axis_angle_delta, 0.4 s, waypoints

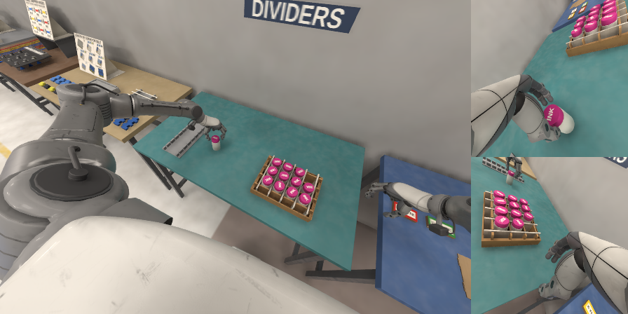R 517 -362 173, 0 0 -100, 77 63 0, 55, tips 13 15 134, 26 86 136, 7 87 135, -11 43 71. L 633 381 90, 0 0 -100, -63 78 0, 55, tips 13 -15 134, 25 -86 135, 7 -87 135, -11 -43 71. Base. Camera 123 30 735, 54 24 -81, 41 -91 0

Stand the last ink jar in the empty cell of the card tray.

right position: 0.0 0.0 0.0; rotation: 0.87 -0.48 0.10 0.1; gripper: 5.5; thumb: 0.0 0.0 0.0; index: 0.0 0.0 0.0; middle: 0.0 -0.1 0.0; ring: -0.1 0.0 -0.1
left position: 0.0 0.1 -0.2; rotation: 0.85 -0.51 0.12 0.2; gripper: 5.5; thumb: 0.0 -0.1 0.0; index: 0.1 0.0 0.0; middle: 0.0 0.1 0.0; ring: 0.0 0.0 0.0
base: 0.0 0.0 0.0
